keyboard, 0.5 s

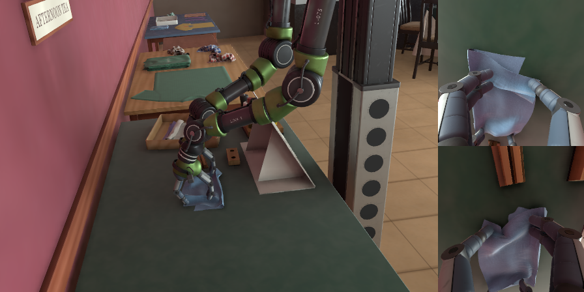R -118 718 1316, 19 98 2, 97 -19 12, 60, tips 0 -39 146, 12 38 147, -12 38 147. L -123 718 1144, 19 98 2, -98 19 -11, 59, tips 0 39 146, 12 -37 146, -12 -38 147. Base. Camera 743, -3 42 90, 100 7 0

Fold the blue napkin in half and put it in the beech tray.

R> a14 s1 L> a10 s8 z2 thumb 0 1 0
